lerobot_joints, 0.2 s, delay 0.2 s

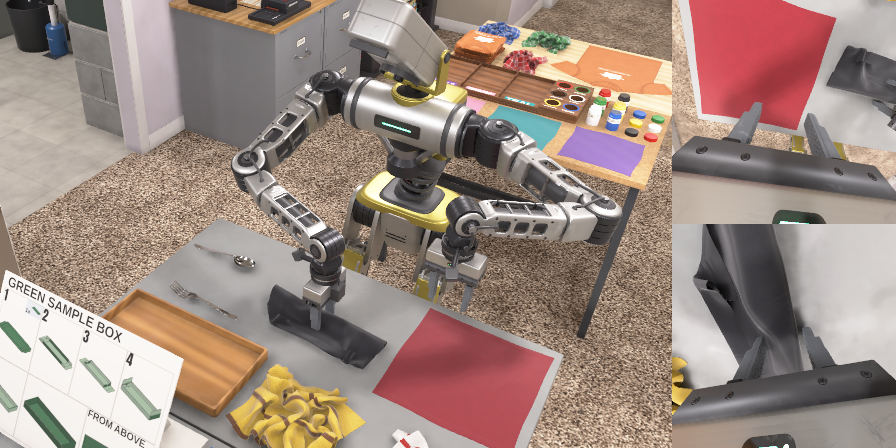R joints 70 11 -90 83 -109 84 -17, 429 7 837, 0 0 -100, -100 1 0, 51. L joints 80 65 -74 116 90 -98 50, 391 277 1001, 0 -1 -100, 0 -100 1, 60. Torso joints 432. Base. Camera 1433 566 1952, -71 -38 -59, -50 86 5
{"right_j1.pos": 70.0, "right_j2.pos": 11.1, "right_j3.pos": -90.3, "right_j4.pos": 83.0, "right_j5.pos": -109.1, "right_j6.pos": 83.9, "right_j7.pos": -16.5, "right_grip.pos": 47, "left_j1.pos": 80.4, "left_j2.pos": 64.9, "left_j3.pos": -73.8, "left_j4.pos": 115.5, "left_j5.pos": 89.7, "left_j6.pos": -98.3, "left_j7.pos": 50.3, "left_grip.pos": 55, "t1.pos": 432.3, "forward.pos": 0.0, "left.pos": 0.0, "turn_left.pos": 0.0}

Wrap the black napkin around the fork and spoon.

{"right_j1.pos": 70.0, "right_j2.pos": 11.1, "right_j3.pos": -90.3, "right_j4.pos": 83.0, "right_j5.pos": -109.1, "right_j6.pos": 83.9, "right_j7.pos": -16.5, "right_grip.pos": 39, "left_j1.pos": 80.4, "left_j2.pos": 64.9, "left_j3.pos": -73.8, "left_j4.pos": 115.5, "left_j5.pos": 89.7, "left_j6.pos": -98.3, "left_j7.pos": 50.3, "left_grip.pos": 55, "t1.pos": 432.3, "forward.pos": -0.2, "left.pos": 0.0, "turn_left.pos": 0.0}
